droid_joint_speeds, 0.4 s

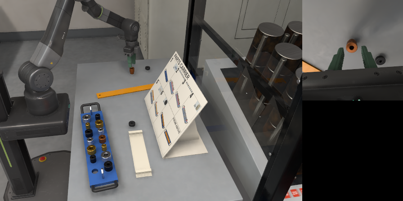R joints -36 44 78 0 58 70, 536 268 65, 0 0 -100, 56 83 0, 39. Torso joints 416. Base. Camera 370 -1166 824, 16 80 -58, 98 -18 2

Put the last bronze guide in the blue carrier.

[0.01, 0.00, 0.01, 0.00, 0.00, -0.01, 0.65, 0.000, 0.000, 0.000, 0.000]
